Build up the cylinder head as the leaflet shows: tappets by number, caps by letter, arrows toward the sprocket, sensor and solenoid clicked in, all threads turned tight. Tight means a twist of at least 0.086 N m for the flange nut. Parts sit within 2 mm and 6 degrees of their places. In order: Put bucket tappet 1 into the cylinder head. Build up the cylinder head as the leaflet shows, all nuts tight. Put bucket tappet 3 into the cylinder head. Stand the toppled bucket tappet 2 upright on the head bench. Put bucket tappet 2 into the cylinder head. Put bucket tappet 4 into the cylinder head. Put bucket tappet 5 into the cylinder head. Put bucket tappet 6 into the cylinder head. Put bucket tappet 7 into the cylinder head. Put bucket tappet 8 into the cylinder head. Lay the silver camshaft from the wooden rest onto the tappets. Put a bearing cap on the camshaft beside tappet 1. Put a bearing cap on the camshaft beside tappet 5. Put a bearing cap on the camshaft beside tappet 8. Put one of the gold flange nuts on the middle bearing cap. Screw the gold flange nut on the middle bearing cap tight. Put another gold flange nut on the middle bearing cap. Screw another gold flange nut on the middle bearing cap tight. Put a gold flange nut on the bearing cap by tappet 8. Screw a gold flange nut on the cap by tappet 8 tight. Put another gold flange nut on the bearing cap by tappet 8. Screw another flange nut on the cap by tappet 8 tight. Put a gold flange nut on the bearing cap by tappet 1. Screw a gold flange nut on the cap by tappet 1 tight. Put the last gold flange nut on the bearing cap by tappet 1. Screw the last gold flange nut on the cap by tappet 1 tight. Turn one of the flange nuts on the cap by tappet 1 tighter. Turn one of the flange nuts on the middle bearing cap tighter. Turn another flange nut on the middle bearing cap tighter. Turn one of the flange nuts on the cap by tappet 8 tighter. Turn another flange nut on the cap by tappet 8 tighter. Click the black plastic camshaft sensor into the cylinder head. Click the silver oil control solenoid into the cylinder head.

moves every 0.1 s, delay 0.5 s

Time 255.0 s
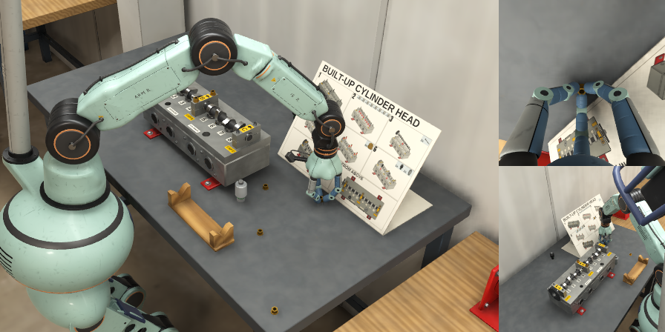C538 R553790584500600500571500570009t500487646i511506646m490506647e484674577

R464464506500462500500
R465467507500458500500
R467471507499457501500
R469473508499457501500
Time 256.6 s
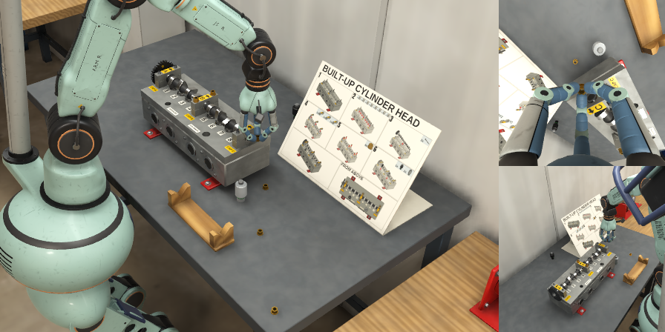C538 R506744596501600501405501532009t500487646i511506646m490506647e435633576

R500500500
hold
R500501501
R500505501
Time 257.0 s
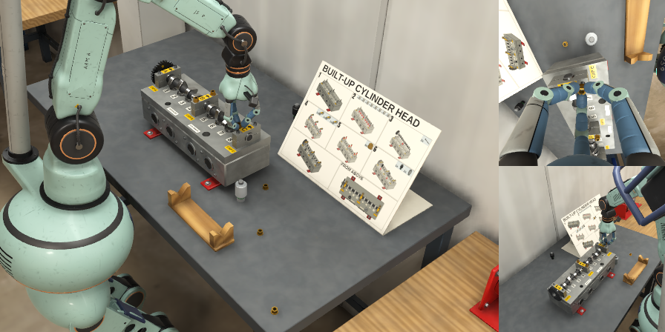C538 R497742601500600501400500508009t500487646i511506646m490506647e429631575

R500508501
R501508501
R501507500
R500504500
hold
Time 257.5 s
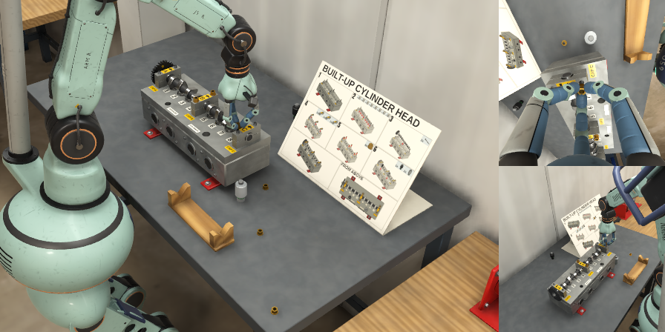C538 R497743601500600501400500508009t500487646i511506646m490506647e429631576

hold
R500500500500524500500t500507496i491494495m509495495
R500499501500547500500t500508496i490493495
R500499501500555500500i489494494m510494494
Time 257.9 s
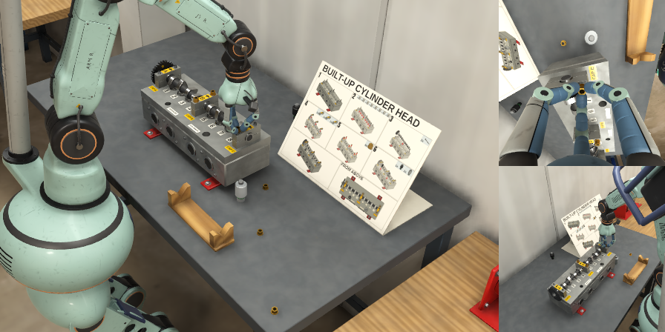C538 R497745601500600501400500508008t500488646i511506646m490506646e431632576

R500499500500555500500t500509496
R500500500500556501500m509494495
R500500500500556501500
R500499500500555500500
R500499500500556500500
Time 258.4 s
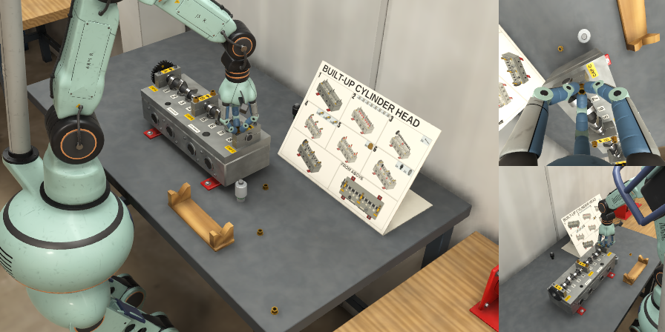C538 R497745602500600500414500551008t500487646i512505647m490506646e431632576

R500500501501556500500
R500500501501556500500
R499499500500555500500
R499500501500556501500
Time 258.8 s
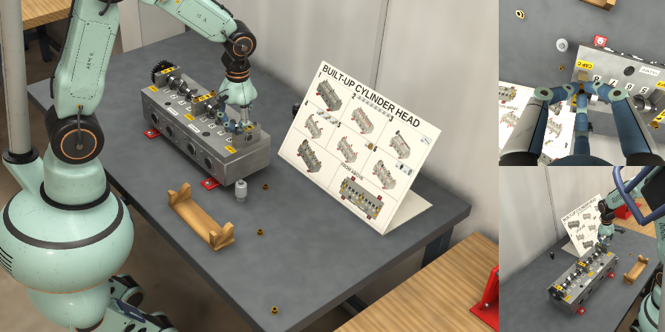C538 R497745601500600500492500600008t500487646i511505646m490505646e431632576

R500500501501555500500
R500499501501556500500
R500500501501555500500
R500500501500555500500
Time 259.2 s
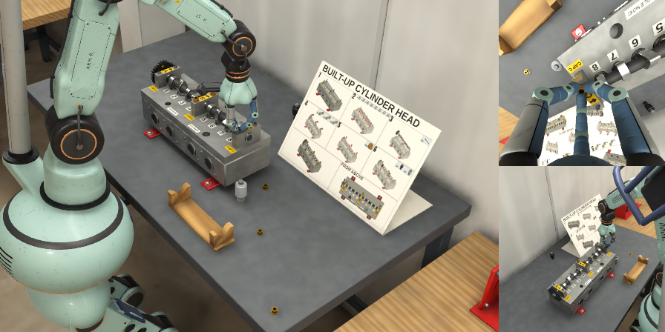C538 R497745601500600500562500579008t500487646i511505646m490505647e431632576

R500499501500556500500
R500500501501556500500
R500500501501556500500
R500500501501555500500
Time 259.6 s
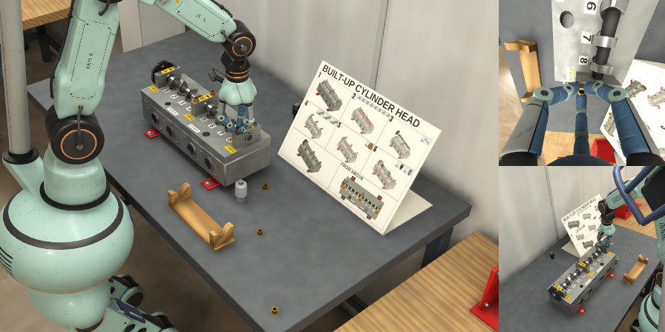C538 R497745601500600500600500507008t500488646i510506646m489506647e431632576

R500500501500556500500m511493493
R500499501500556500500
R500500501501556500500
R500500501501556500500t500506497i492495496m508495496
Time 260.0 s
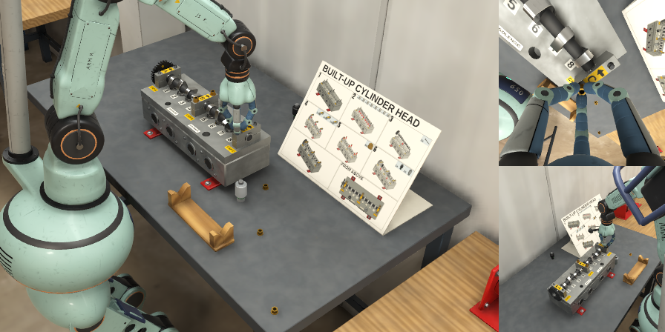C538 R497745601500600500571500430008t500488646i510506646m489506647e431632576

R500499501500556500500t500502499i497498499m502498499
R500500501500548500500t500499500i500501500m499500500
R500500500500509500500t500497500i502502500m497501500
R500500500500467500500t500496500i502502499m496501500
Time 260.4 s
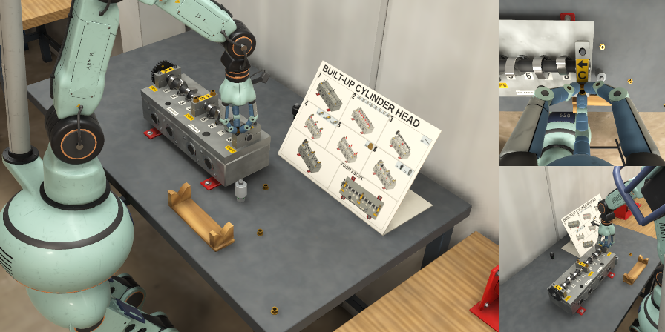C538 R497745601500600500495500400008t500488646i511506647m490506647e431632576

R500500500500449500500
R500500500500445500500m498501500
R500500500500444500500
R500500500500444500500
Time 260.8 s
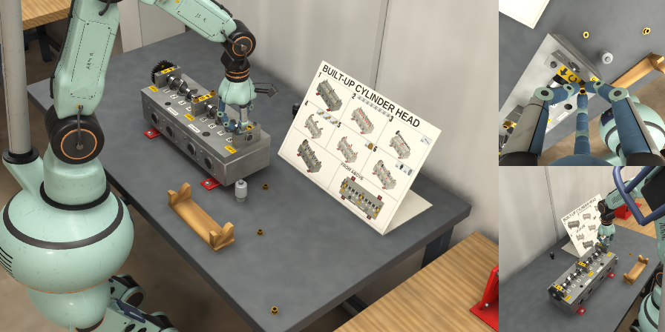C538 R497745602500600500431500427011t500487646i513507647m489507647e431632576

R500500500500445500500
R500500500500444499500
R500500500500444499500t500499500
R500500500499444500500
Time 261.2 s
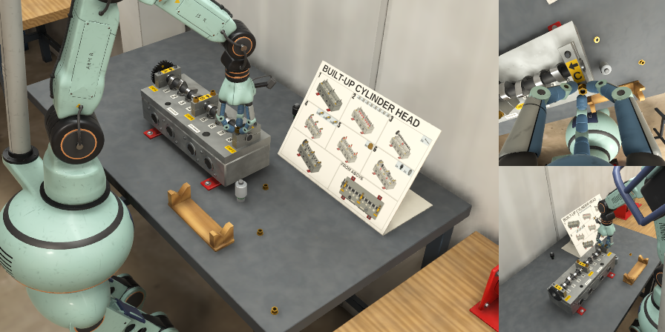C538 R497745602500600500511500401017t500484646i514509646m486508647e431632576

R501500500499446500500
R501500500500445500500
R500500500500445500500
R500500500500444500500
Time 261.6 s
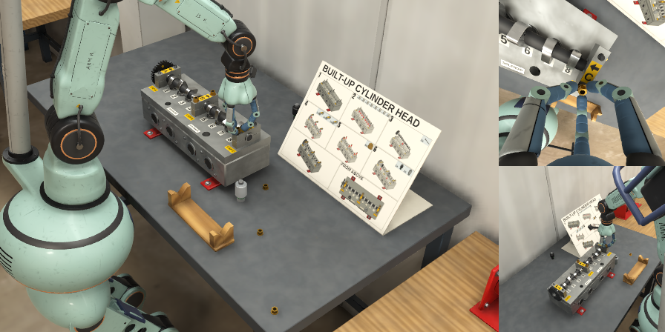C538 R497745602500600500575500434017t500484646i514509646m486508647e431632576

R500500500499445500500
R500500500499446500500
R500500500500445500500
R500500500500445500500
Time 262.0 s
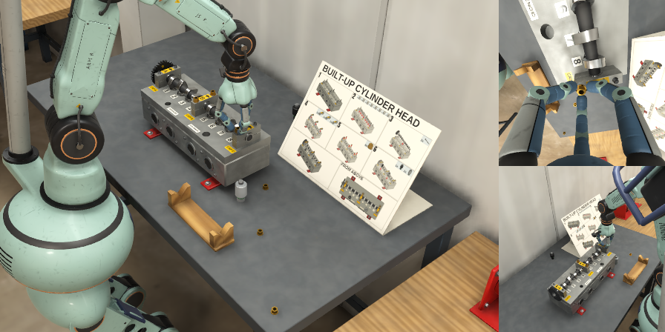C538 R497745602500600500597500523018t500483646i514509646m486508647e431632576

R500500500500445500500
R500500500500444500500
R500500500500446499500
R500500500499445499500
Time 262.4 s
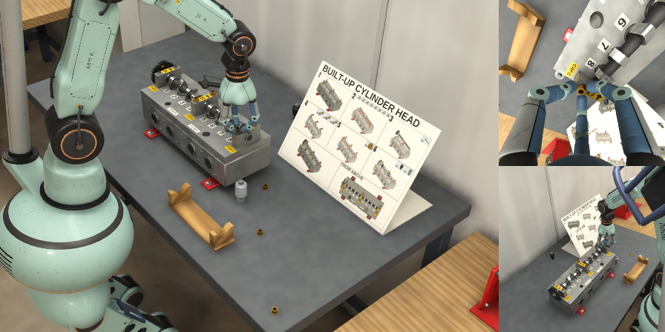C538 R497745602500600500557500582018t500483646i514509646m486508647e431632576

R500500500499445500500
R500500500500444500500t500504500i496497500m505497500
R500500500500445500500
R500500500500449499500t500504500
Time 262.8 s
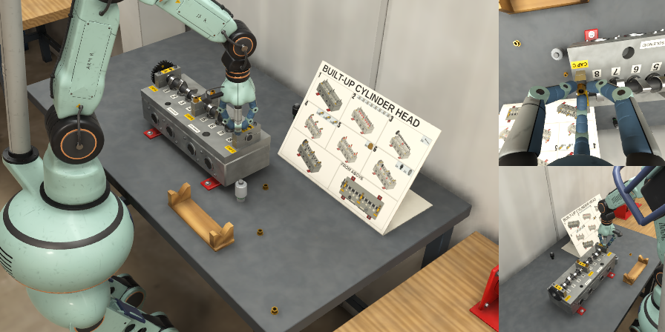C538 R497745602500600500477500597018t500483646i514509646m486508647e431632576

R500500500500468499500t500505500i501500499m505497499
Rt500501499i497498498m503498498
Rt500504498i492495496m507496496
Rt500505497i490494496m509496495
